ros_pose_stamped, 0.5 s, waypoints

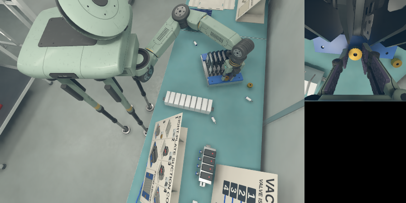R 722 23 75, 0 0 -100, 97 26 0, 29. Base. Camera 434 -503 947, -15 37 -91, 99 8 -13
pose: {position: {x: 0.7216, y: 0.0229, z: 0.0747}, orientation: {x: 0.609, y: 0.793, z: 0.000, w: 0.000}}
gripper: {position: 0.0285}
base: {forward: 0.0000, left: 0.0000, turn_left: 0.000}

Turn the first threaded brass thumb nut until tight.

pose: {position: {x: 0.7209, y: 0.0225, z: 0.0752}, orientation: {x: 0.923, y: 0.385, z: 0.001, w: 0.000}}
gripper: {position: 0.0247}
base: {forward: -0.0002, left: 0.0004, turn_left: 0.000}
